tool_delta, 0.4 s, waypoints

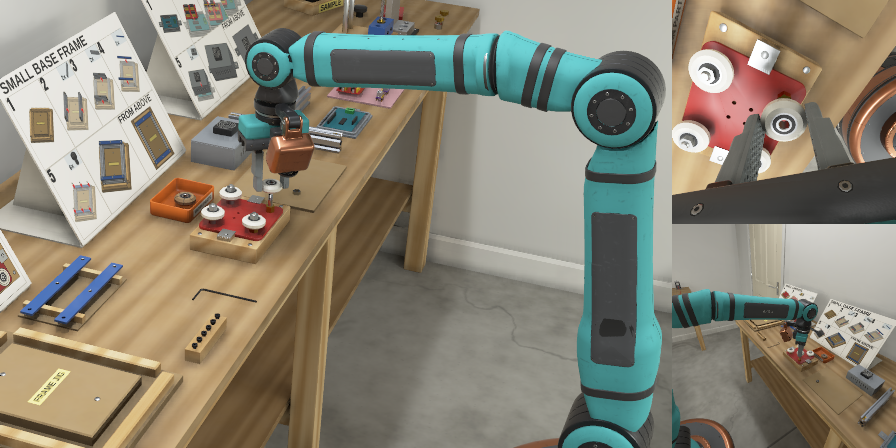R -51 850 1732, 0 100 0, 93 0 38, 38. Camera 944, 3 47 88, 100 -7 0

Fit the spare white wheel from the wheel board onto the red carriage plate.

R500501514500500500494
